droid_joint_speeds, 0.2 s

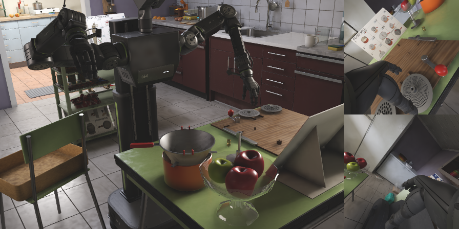R joints 142 79 -112 98 79 -71 28, 522 -460 406, 25 -5 -97, 95 -17 26, 81, tips 13 -10 103, 18 89 104, 3 89 105, -11 90 102, -24 88 86. L joints 26 115 -65 132 53 -13 38, 332 392 80, 0 -1 -100, -97 26 -1, 81, tips 12 10 103, 20 -89 104, 6 -89 105, -9 -34 55, -18 -33 50. Torso joints 655. Camera 1502 -818 671, -78 51 -37, 56 83 -4

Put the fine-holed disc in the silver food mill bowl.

[0.00, 0.00, 0.00, 0.00, 0.00, 0.00, 0.00, 0.00, 0.000, 0.000, 0.000, 0.000, 0.000, 0.000, 0.000, 0.000, 0.000, 0.000, 0.000, 0.000, 0.000, 0.000, 0.000, 0.23, -0.20, -0.27, -0.07, -0.31, -0.12, 0.14, 0.09, 0.000, -0.053, 0.004, 0.000, 0.043, 0.005, 0.003, 0.038, 0.003, 0.000, 0.000, 0.000, 0.000, 0.000, 0.000, 0.000]
